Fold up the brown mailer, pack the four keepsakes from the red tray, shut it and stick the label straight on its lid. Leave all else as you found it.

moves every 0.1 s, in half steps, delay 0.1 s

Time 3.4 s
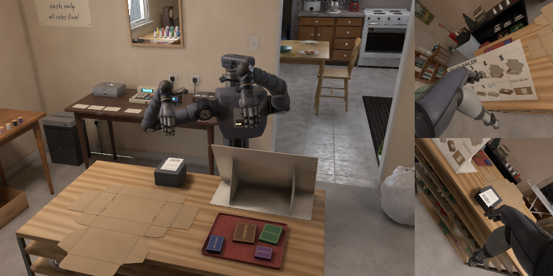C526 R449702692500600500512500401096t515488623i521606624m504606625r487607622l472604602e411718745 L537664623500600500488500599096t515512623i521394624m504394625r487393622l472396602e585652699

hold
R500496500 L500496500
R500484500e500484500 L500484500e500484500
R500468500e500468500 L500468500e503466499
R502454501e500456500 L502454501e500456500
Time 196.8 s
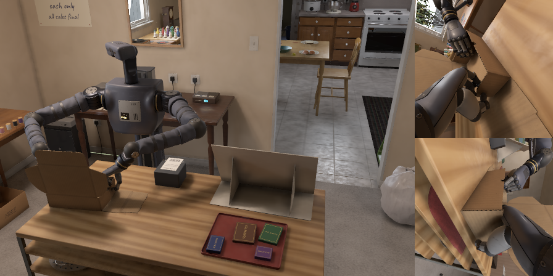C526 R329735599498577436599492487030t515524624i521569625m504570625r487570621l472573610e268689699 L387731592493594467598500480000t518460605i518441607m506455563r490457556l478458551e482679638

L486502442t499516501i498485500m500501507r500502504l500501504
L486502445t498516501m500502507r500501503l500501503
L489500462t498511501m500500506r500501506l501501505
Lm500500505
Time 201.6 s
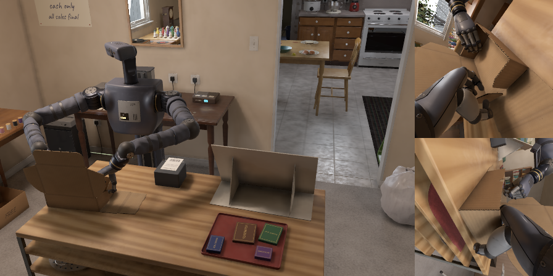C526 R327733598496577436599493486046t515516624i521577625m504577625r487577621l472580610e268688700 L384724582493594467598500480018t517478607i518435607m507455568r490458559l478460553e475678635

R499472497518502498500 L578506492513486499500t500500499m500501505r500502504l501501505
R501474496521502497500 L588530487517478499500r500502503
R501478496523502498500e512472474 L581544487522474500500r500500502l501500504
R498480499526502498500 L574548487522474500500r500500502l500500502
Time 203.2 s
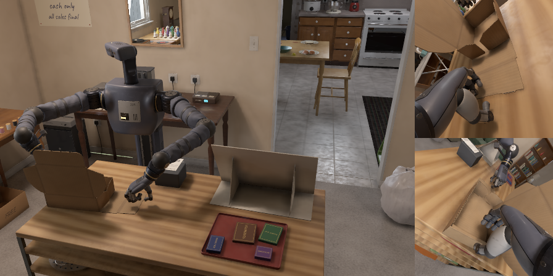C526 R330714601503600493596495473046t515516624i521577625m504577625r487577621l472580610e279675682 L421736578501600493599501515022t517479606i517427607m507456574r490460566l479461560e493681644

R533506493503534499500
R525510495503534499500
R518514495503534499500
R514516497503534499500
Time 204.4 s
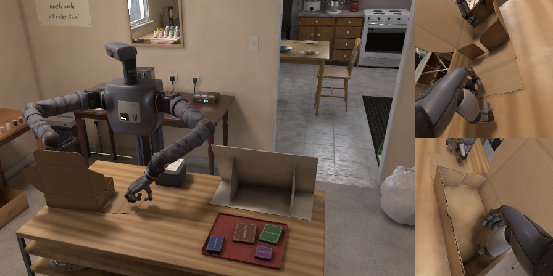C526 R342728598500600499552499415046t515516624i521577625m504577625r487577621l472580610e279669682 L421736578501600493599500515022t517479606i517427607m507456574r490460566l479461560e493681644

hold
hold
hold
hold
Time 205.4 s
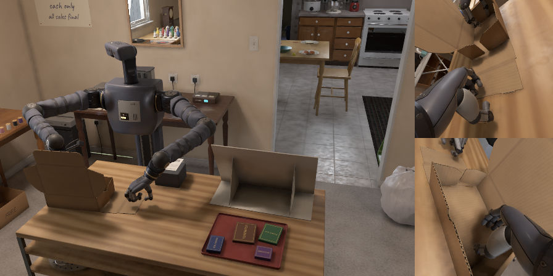C526 R343730599500600500547500412046t515516624i521577625m504577625r487577621l472580610e280670680 L422736578501600493599500515022t517479606i517427607m507456574r490460566l479461560e494680644

Li501502501
Li503506503
Li504510496
Li503510495
Li502510494
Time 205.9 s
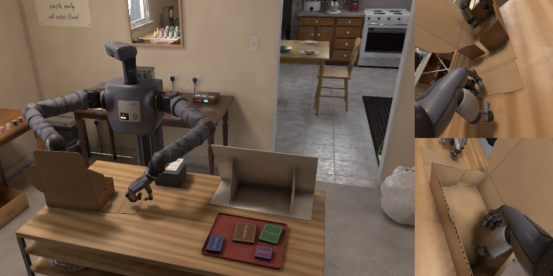C526 R343730599500600500547500412046t515516624i521577625m504577625r487577621l472580610e280670680 L422736578501600493599500515019t517479606i520434608m507456574r490460566l479461560e494680644

Li501509494
Li500509493
Li500508493
Li499507493
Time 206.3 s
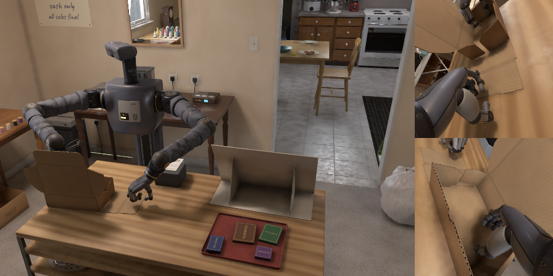C526 R343730599500600500547500412046t515516624i521577625m504577625r487577621l472580610e280670680 L422736578501600493599500515013t517479606i522446599m507456574r490460566l479461560e494680644

Li499507492
Li499506492
Li500505492
R499502502 Li500505492
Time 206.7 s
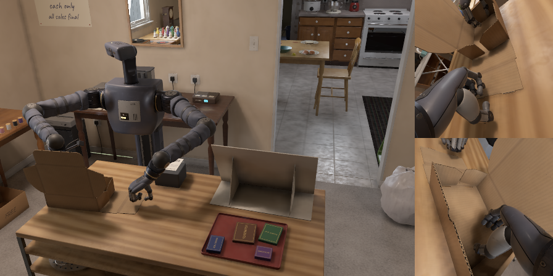C526 R343730599500600500547500412046t515516624i521577625m504577625r487577621l472580610e280670680 L422736578501600493599501515008t517479606i520456589m507456574r490460566l479461560e494680644

R497514501500498500500 L498508506i500504492
R494526501500496500500 L496516509500498500500i499503492
R496534499 L496528507501496498500i499503492
R497536501 L494534501i500502492
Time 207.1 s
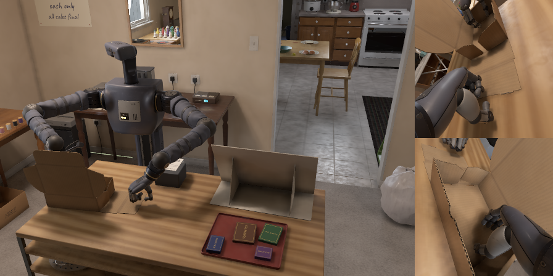C526 R342733599500600500549500413046t515516624i521577625m504577625r487577621l472580610e280671681 L421737579501600493599501515005t517479606i520461578m507456574r490460566l479461560e494681644

R500536500 L494526501500500500500i500501493
R499542502 L496510499i500499495
R498546503t500502500 Li500498496
R496546502t501507500i500498500m500499500 Li500498497
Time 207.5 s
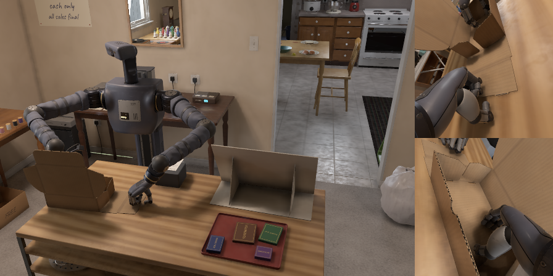C526 R342736598500600499549499413048t514514624i521577625m504577625r487577621l472580610e281674680 L420741580501600493599500516005t516479606i520463569m507456574r490460566l479461560e493683644

Rt502511500i501496500m500498500 Li500498497
Rt502513499i501495500 Li500497498
Li501498498
Rt502512499 L492504494
Rt501510500i500496500 L486504496
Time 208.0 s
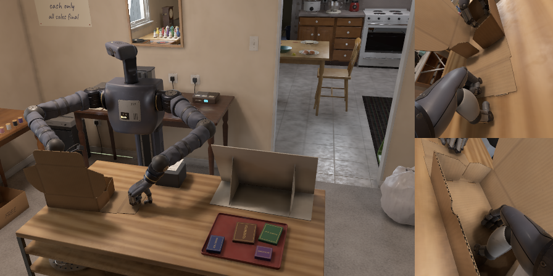C526 R342736598500600499549499413046t514515624i521577625m504576625r487577621l472580610e281674680 L420742580501600493599500516007t516479606i520459564m507456574r490460566l479461560e493683644

Rt501509500 L480504494
Ri500497500 L479504496
Rt502508500 L479504496
Rm500501500 L481504497
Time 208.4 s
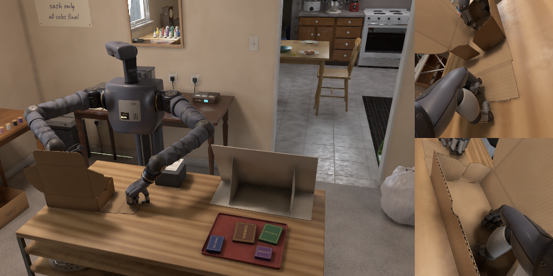C526 R343736598500600499549499413046t514515624i520577625m504576625r487577621l472580610e281674680 L417741581501600493599500516007t516480606i521458564m507456574r490460566l479461560e492683643

Rt502508500 L483500496
Rt502508500 L485494497
L486484496500500507500
Rt502509500 L486478496499500512500e508492503
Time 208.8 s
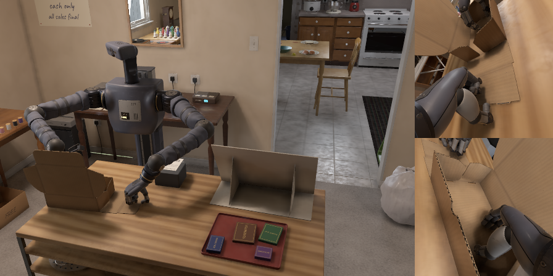C526 R343736598500600500549500413047t513514624i520576625m504576625r487577621l472580610e281674680 L416741581501600493599500516010t515482608i521458564m507456574r490460566l479461560e491683643

L483476496497502515500
Rt502510499 L481474497498502518500
Rm500499500 L479474498498502521500t501496498
L479476498497500519500
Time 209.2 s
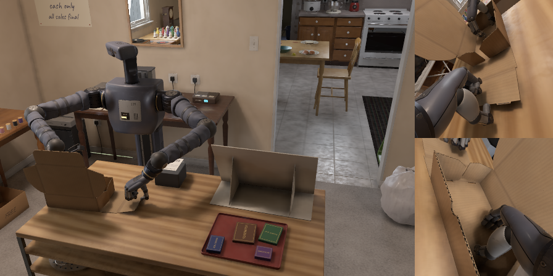C526 R343736598500600499549500413047t513514624i520576625m504576625r487577621l472580610e281674680 L415735581491599491598510515011t515483608i521458564m507456574r490460566l479461560e494683645

Rt502510500 L474476499499500516500
L468476501499502512500
L463478502500502507500
Rt502509500m500501500 L463486502
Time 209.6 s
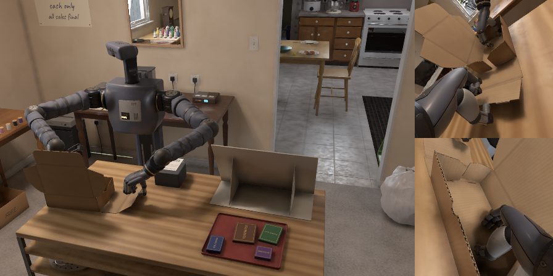C526 R343736598500600499549499413047t513514624i520576625m504575625r487577621l472580610e281674680 L413729582481597489597521514010t515482607i521458564m507456574r490460566l479461560e496683646

L486506496502500497500
Rt502508500 L518532488504500491500
L538552482504498491500
L543558483502498494500
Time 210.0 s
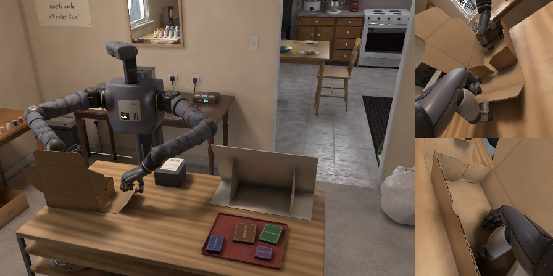C526 R343736598500600499549499413047t514515624i520577625m504576625r487577621l472580610e281674680 L412728582483598490597519514007t515479606i521458564m507456574r490460566l479461560e495683645

L528538487e508502506
L510516492501500498500e503498502
R496546502 L500504493e500498500
hold
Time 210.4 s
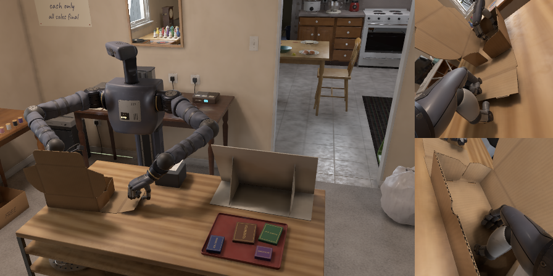C526 R343736598500600499549499413047t514515624i520577625m504576625r487577621l472580610e281674680 L418735580485598490598516515007t516479606i521458564m507456574r490460566l479461560e497684647

L497506493
R494546501 L496522495
L492536494500498500500
L477520494492496502500
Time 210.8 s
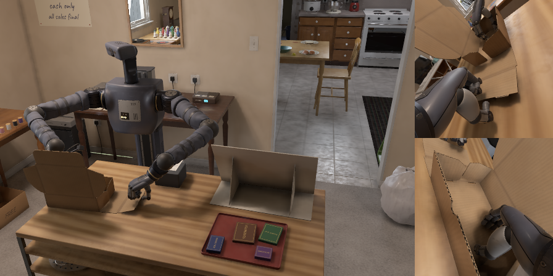C526 R343736598500600499549499413047t514514624i520577625m504576625r487577621l472580610e281674680 L418736581486598490598516515007t516479606i521458564m507456574r490460566l479461560e497685647

L463490494485494504500
Rt502510500 L461458498480496508500
L465440498479500513500
L468442501485502512500
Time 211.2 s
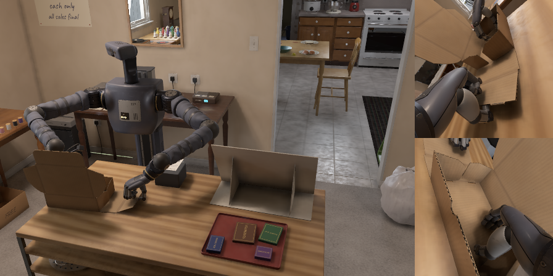C526 R343736598500600500549500413047t514514624i520576625m504576625r487577621l472580610e281674680 L412734581483596480597521516007t516479606i521458564m507456574r490460566l479461560e498685647

R496546502 L467452502492502509500e503484499
L464456500494504508500e498484496
L461458501494504508500e493488493
L456464502e488486489
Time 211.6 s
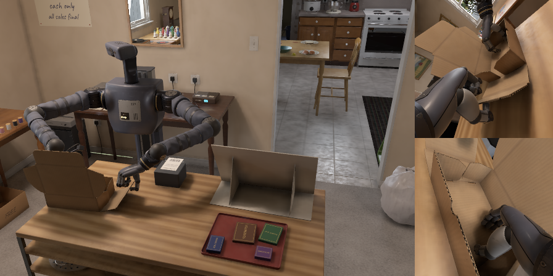C526 R343736598500600500549500413047t514514624i520576625m504576625r487577621l472580610e281674680 L405722582475593472595529512007t516479606i521458564m507456574r490460566l479461560e499682648

L452468504499500504500e483484486
L449472504e479482484
L449474504e474480481
Rt502508500e500510500 L445482504
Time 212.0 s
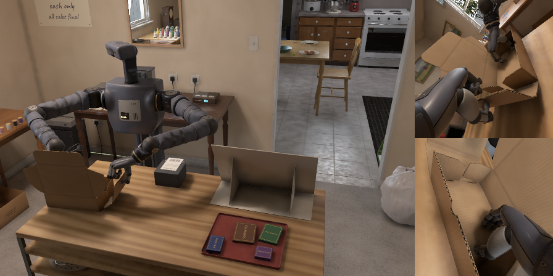C526 R343736598500600500549500413047t514514624i520576625m504576625r487577621l472580610e281674680 L396713584471591471594533511007t516479606i521458564m507456574r490460566l479461560e495679645

L440488503
L440494503501500498500
L440498503502500497500
L438504502501498496500
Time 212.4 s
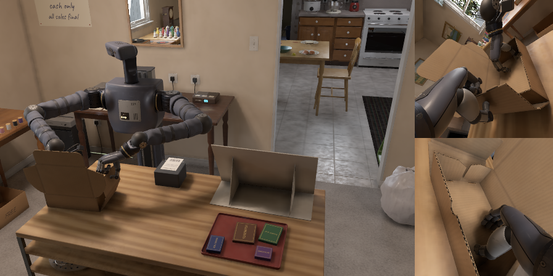C526 R343736598500600500549500413047t514514624i520576625m504576625r487577621l472580610e281673680 L384709586472591471594532511007t516479606i521458564m507456574r490460566l479461560e488675640

L440512501501498496500
L441516502501498496500
L446518502502498494500
L460524499504498491500
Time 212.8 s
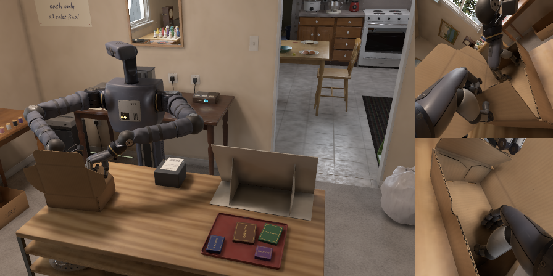C526 R343736598500600500549500413047t514514624i520576625m504576625r487577621l472580610e281673680 L372710588475592471595529512007t516479606i521458564m507456574r490460566l479461560e478672636

L477532494504496486500
L486540493504496483500
L487546494502496482500e465486491
L490548493504496483500e471494493
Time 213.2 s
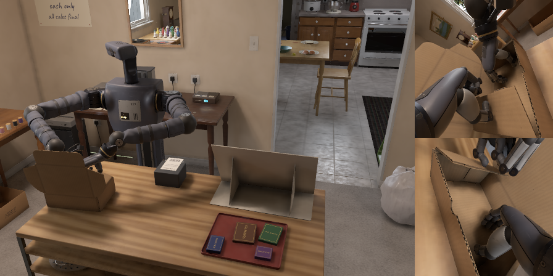C526 R343736598500600500549500413047t514514624i520577625m504576625r487577621l472580610e281673680 L366715589484595472597520514006t516478606i521458564m507456574r490460566l479461560e471671634

Re499520502 L494538491504496486500e479500496
L501496491e489488498
L508450491e503468502
L507418493500500500500e507458504
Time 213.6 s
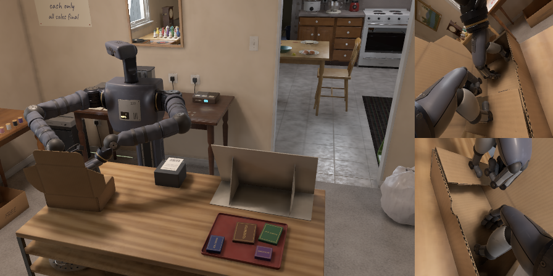C526 R343736598500600500549500413047t514514624i520576625m504576625r487577621l472580610e281673680 L366720589494596474598510517006t516479606i521458564m507456574r490460566l479461560e466669633

L508416491
L540440486501506510500
L579470478501512520500
L606498475501516527500
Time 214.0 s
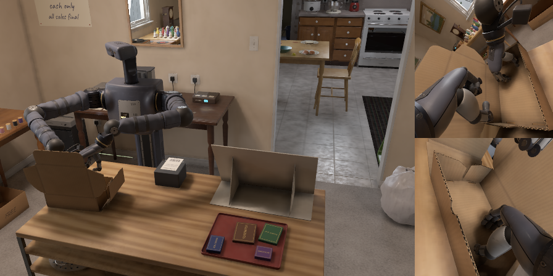C526 R342736598500600500549499413047t514515624i521577625m504576625r487577621l472580610e281674680 L370703589491596474598513515006t516479606i521458564m507456574r490460566l479461560e471663634

L609514474500518529500e599566542
L602528477500518529500e585568545
L597536481502518530500e572572548
L597542481501520532500e553572543
